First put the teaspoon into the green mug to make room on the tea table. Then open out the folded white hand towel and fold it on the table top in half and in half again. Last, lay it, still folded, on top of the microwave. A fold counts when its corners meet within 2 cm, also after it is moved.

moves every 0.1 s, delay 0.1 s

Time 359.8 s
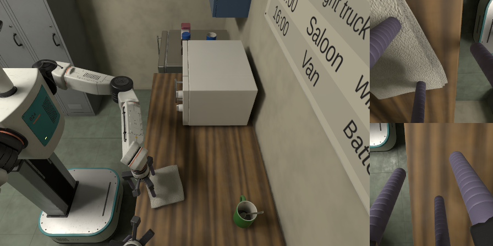C549 R463726305501588547570466563070e364660267 L459743365507600501401507488105e425681459

L488502499
L484502497500500499500
L483504497501500496500e499504498
L484507497501500491500
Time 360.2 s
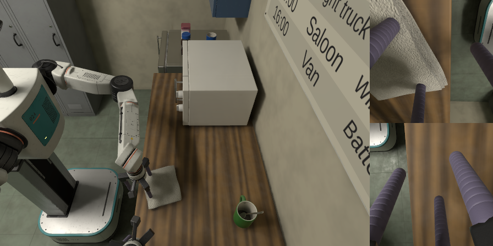C549 R463726305501588547570466563070e364660267 L454744364512599502401512488106e425680459

L486509498501500486495
L489509498502500484500
L491508498502500484491e498500490
L491508498502501484500e498500491
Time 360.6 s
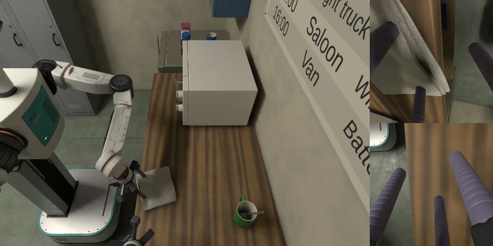C549 R463726305501588547570466563070e364660267 L450748363536593505408536488097e425679458

L491509498502501483495e497500486
L492508498502500483500e496499482
L492507498502500484493e495498481
L493506499502500483500e494499479
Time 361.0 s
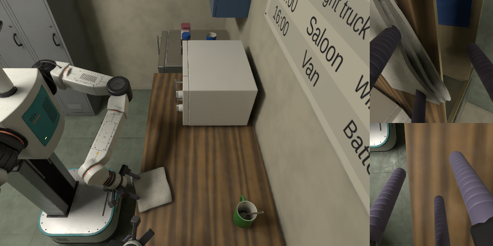C549 R463726305501588547570466563070e364660267 L448750362560580507421561491088e424677452

L493506499502500483493e493500477
L494504499502500483500e492500476
L494504499502500484493e492504479
L496503499502500483500e492516484
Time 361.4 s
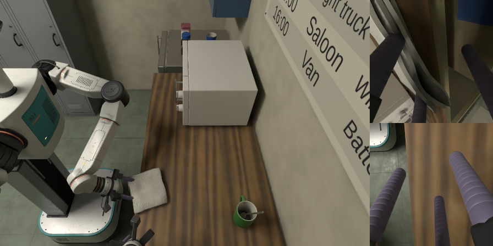C549 R463726305501588547570466563070e364660267 L447752361580559510441580493077e421676442

L496503500502500484500e492529489
L497502500501500491500e495522495
hold
L498500501500500500500
